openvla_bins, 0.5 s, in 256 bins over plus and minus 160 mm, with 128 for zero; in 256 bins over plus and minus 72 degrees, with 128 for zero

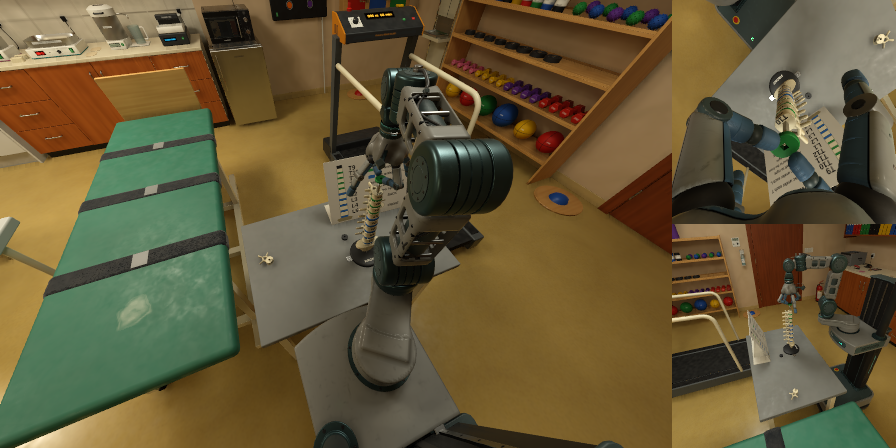R 135 -124 674, 0 62 78, -42 -71 56, 20, tips 0 -19 127, 102 0 154, 0 20 126, -102 0 153. Base. Head -22 52. Camera 855, 0 -62 -78

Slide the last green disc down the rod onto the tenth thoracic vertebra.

126 129 128 128 127 127 28 128 128 128 128 128 128 128 128 128 128 128 128 128 128 128 128 128
